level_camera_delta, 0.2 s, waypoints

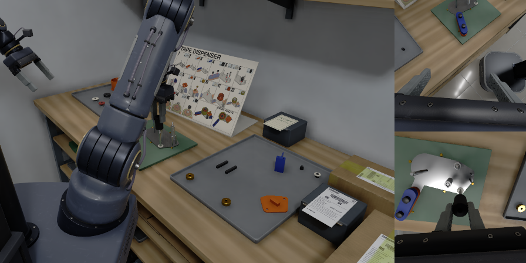R -132 477 985, 0 100 0, 80 0 -59, 27. L -548 382 1078, 57 82 -4, -7 0 -100, 110. Base. Camera 607, 0 47 88, 100 0 0

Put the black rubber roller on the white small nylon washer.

R499506500500500500488 L500500500 B500500500
